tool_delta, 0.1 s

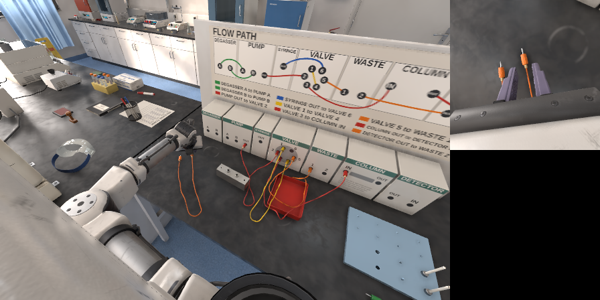R -160 594 614, -8 87 49, 99 0 16, 26. Base. Head 30 44. Camera 660, 0 69 72, 100 0 0

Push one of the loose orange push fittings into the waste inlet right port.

R497496508500500499500 B500500500
